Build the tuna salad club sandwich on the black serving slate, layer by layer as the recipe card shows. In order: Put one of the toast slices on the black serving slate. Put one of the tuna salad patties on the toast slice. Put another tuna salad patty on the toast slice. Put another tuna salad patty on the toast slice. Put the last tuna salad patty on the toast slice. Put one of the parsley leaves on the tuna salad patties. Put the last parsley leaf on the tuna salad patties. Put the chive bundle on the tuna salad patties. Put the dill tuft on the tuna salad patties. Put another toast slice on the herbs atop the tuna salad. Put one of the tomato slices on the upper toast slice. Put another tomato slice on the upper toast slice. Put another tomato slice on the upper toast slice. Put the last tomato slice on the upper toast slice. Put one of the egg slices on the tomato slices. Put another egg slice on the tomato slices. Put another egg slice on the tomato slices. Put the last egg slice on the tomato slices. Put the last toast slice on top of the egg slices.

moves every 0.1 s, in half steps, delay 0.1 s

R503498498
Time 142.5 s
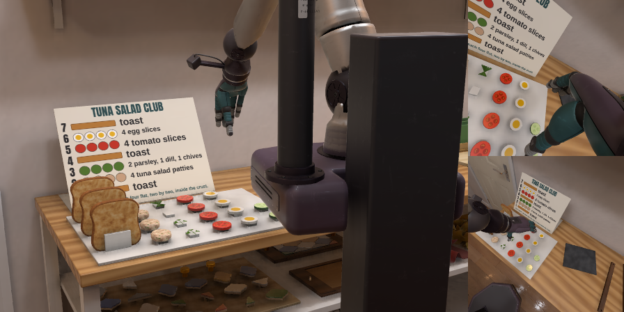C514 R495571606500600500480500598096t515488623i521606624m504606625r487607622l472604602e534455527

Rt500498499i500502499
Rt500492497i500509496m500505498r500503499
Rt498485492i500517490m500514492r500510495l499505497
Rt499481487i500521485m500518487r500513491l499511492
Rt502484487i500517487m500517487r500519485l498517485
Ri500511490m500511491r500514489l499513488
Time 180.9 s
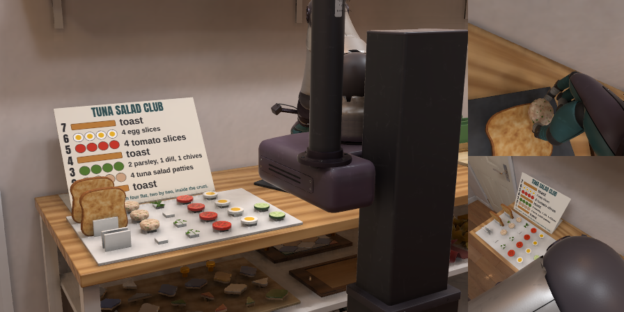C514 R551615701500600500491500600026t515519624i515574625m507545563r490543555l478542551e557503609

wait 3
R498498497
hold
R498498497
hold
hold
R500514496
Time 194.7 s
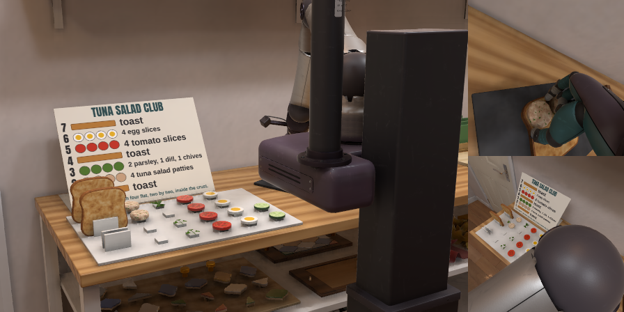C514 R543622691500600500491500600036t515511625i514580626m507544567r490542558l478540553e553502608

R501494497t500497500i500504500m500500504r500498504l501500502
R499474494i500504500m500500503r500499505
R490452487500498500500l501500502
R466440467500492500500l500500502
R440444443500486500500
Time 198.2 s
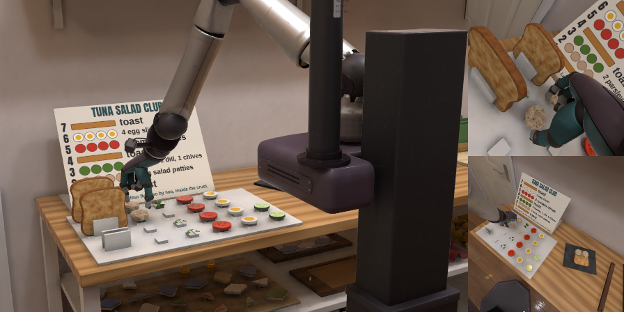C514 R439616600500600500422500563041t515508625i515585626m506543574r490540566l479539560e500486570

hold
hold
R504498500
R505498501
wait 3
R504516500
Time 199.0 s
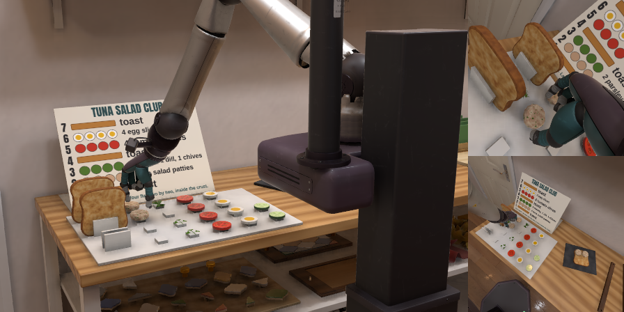C514 R439616600500600500422500563041t515508625i515585626m506543574r490540566l479539560e500486571

R505534501
R505546504
R503544505
R502530503
hold
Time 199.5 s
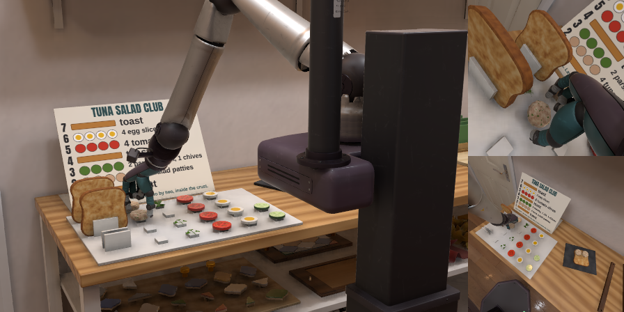C514 R439623601500600500422500563041t515508625i515585626m506543574r490540566l479539560e499491575

hold
hold
hold
R503498501t500511500i500489500
R503500501
Rt500510500i500489500
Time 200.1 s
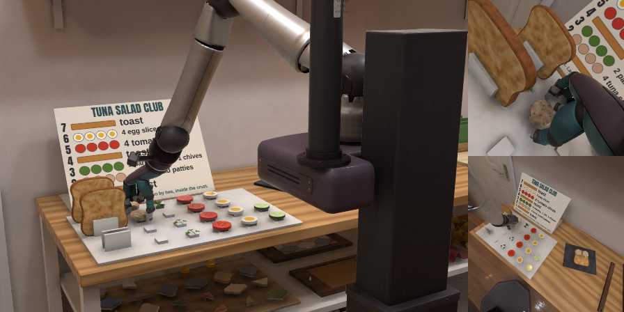C514 R439624601500600500422500563032t515514625i515579626m506543574r490540566l479539560e499493576

Rt500502500
Rt500503499i501493499l500500499
Rt501510498i502487497m500500497r500500497l500500497
Rt501517497i502483496l501500497
Rm500500497r500500497
R505486501t501519496i502483496m500500497r500500497l501501498
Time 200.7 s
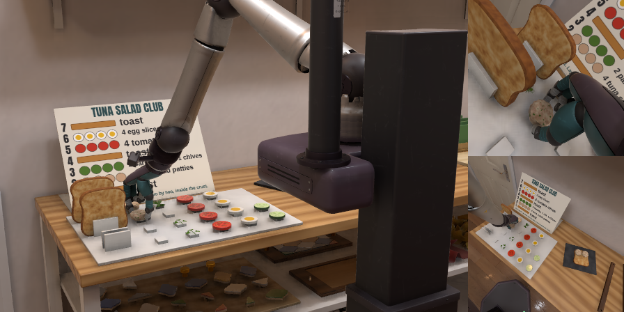C514 R439625601500600500422500563026t515517624i515573625m507544571r490540563l479539557e499493576

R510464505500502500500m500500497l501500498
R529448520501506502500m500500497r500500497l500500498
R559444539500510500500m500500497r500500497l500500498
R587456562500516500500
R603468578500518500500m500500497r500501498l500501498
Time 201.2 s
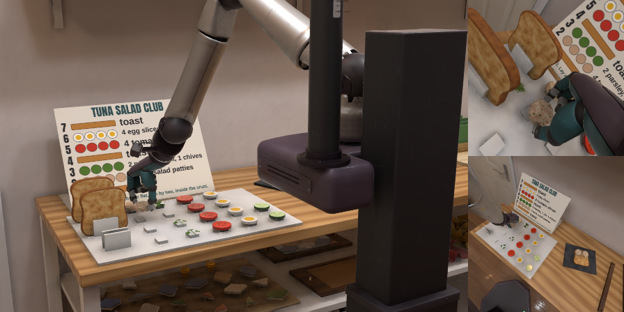C514 R445617605500600500424500566025t515518624i515573625m507544566r490540559l479540554e506485576

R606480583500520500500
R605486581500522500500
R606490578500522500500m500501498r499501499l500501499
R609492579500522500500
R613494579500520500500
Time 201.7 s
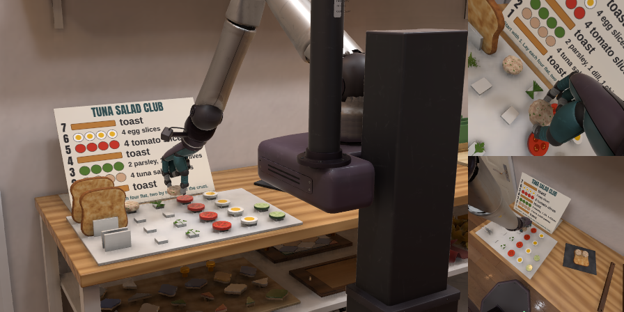C514 R466614622500600500435500576026t515518624i515573625m507544563r490541557l478541552e520482585

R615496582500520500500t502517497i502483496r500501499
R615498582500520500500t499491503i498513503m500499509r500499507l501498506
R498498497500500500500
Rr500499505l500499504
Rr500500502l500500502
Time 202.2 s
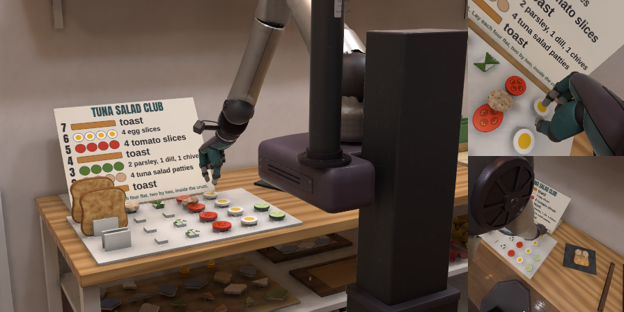C514 R482613634500600500443500582017t515525624i515570625m507543571r490540563l479540557e528481589

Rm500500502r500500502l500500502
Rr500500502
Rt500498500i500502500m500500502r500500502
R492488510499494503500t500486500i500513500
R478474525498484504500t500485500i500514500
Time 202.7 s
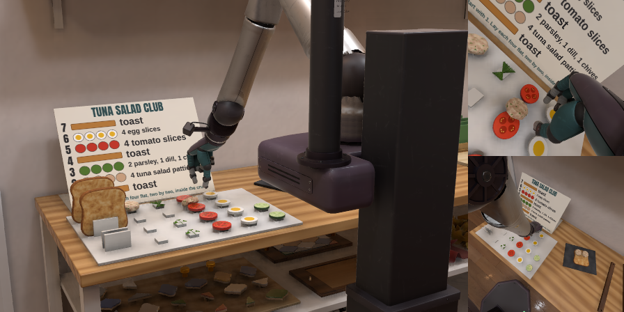C514 R477613630500600500441500581020t515522624i515572625m507543573r490540565l478539559e526481588

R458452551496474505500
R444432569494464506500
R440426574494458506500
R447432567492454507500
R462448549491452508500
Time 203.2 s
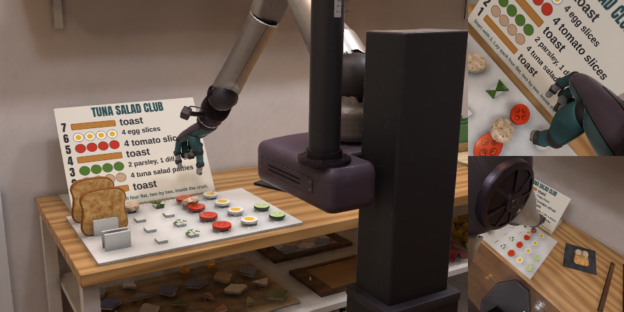C514 R468604640498600497427500568042t514507624i515586625m507543574r490540566l478540559e533482592

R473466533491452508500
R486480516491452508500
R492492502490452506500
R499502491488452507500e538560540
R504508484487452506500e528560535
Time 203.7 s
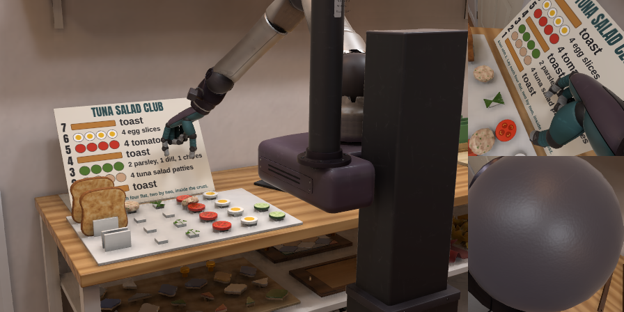C514 R462597646496599489408500540042t514507624i515586625m507543574r490540566l478540559e546491602

R505514478487452506500
R507518473488452503500
R511522468488452503500
R516522465488452500500
R517524462488452500500
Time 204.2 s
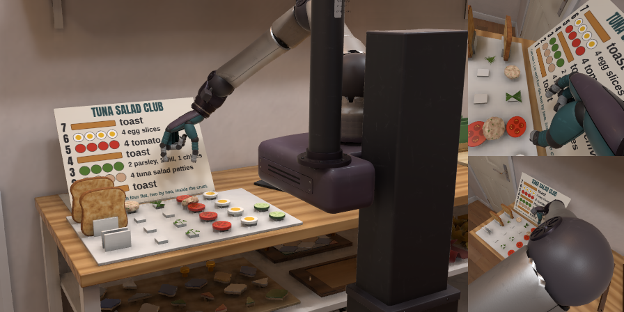C514 R463601641499598479400500503042t514507624i515586625m507543574r490540566l478540559e550505609

R518526461487452498500
R517530459487452498500
R519534458486452497500
R520538455488452496500
R520542455488454496500
